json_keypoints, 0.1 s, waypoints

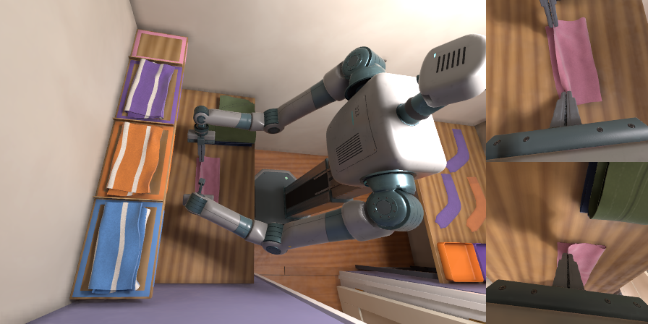R 604 -101 41, -4 49 -87, -100 0 5, 2. L 595 103 42, -4 -29 -96, -100 0 4, 2. Base. Camera 584 338 1202, -16 -35 -92, -98 -1 17
{"right": {"points": [608.9, -159.5, 145.7, 614.7, -100.7, 40.7, 592.8, -100.8, 41.7]}, "left": {"points": [600.2, 137.9, 156.4, 584.4, 102.9, 42.2, 606.2, 102.9, 41.3]}, "base": [0.0, 0.0, 0.000]}

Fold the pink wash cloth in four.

{"right": {"points": [618.1, -160.3, 134.9, 621.2, -102.5, 29.3, 601.3, -102.5, 30.7]}, "left": {"points": [608.8, 139.9, 145.2, 592.4, 105.1, 31.1, 612.4, 105.1, 29.9]}, "base": [-0.1, -0.2, 0.000]}
